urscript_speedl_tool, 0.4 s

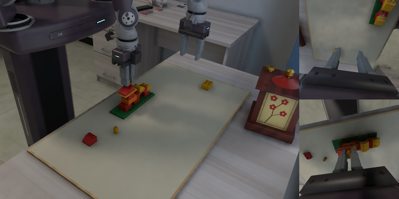R -52 469 788, 1 100 0, 57 0 82, 15. L 169 409 895, 0 100 0, -82 0 57, 49. Base. Camera 583, 3 57 82, 100 -5 0

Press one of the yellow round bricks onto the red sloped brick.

speedl(in_tool([-0.004, 0.006, -0.002, 0.00, 0.01, -0.02]), a=5) # right
rq_move(254) # right
speedl(in_tool([0.001, 0.000, 0.000, 0.00, 0.00, 0.00]), a=5) # left
rq_move(122) # left
set_base([0.000, 0.000, 0.000])
